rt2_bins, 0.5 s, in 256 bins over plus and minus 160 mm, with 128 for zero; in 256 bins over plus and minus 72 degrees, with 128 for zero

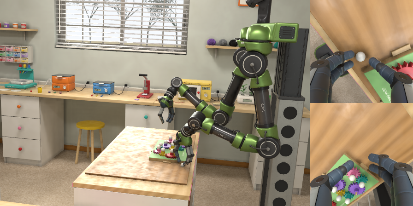R 520 -278 896, 0 0 -100, -67 -75 0, 28, tips 0 -23 145, 12 22 146, -12 22 147. L 372 138 800, 0 0 -100, 83 -56 0, 28, tips 0 23 146, 12 -22 147, -12 -22 147. Base. Camera 255 1837 1434, 16 -97 -20, -98 -17 4

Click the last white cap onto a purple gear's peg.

0 128 128 128 128 128 128 197 128 128 128 128 128 128 128 128 128 129 127 123 128 128 128 198 128 128 128 128 128 128 128 128 128 128 128 128
